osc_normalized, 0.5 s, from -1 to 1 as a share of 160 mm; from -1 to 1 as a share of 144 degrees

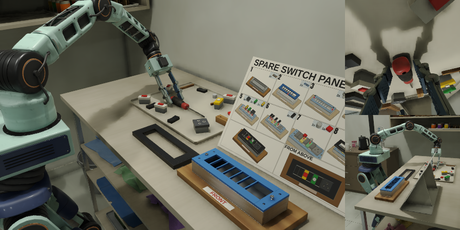R 598 153 33, 3 -64 -77, 100 4 0, 47. Base. Camera -73 -866 545, 49 76 -44, 82 -56 -6

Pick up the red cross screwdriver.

[0.000, 0.000, 0.000, 0.001, -0.002, -0.001, 0.67, 0.000, 0.000, 0.000]
